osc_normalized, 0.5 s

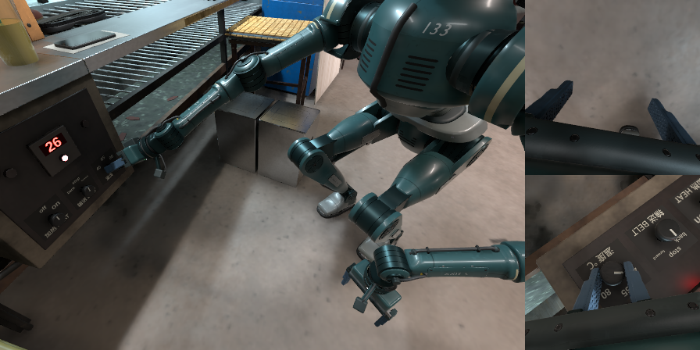R 764 -357 432, 82 -33 -47, 55 70 46, 33. L 295 273 240, 0 0 -100, 0 -100 0, 110. Camera 671 345 935, -38 -62 -68, -86 51 3

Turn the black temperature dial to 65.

[-0.001, -0.002, -0.002, 0.266, -0.201, -0.059, 0.99, 0.000, 0.000, 0.000, 0.000, 0.000, 0.000, -1.00]
